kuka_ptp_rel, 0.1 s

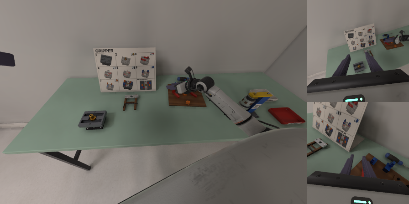R joints 10 44 -7 104 -137 51 5, 604 -355 87, 80 16 -58, 19 -98 -1, 34. L joints 80 58 -28 126 -92 91 31, 455 190 439, 69 -43 -59, -53 -85 0, 60. Torso joints 341. Base. Head -23 48. Camera 143 -31 529, 62 -26 -74, -39 -92 0

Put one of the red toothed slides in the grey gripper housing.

R: PTP_REL {A1 -0.69, A2 -0.15, A3 0.44, A4 -1.08, A5 0.03, A6 -1.17, A7 -0.24}
R: GRIP(37.9)
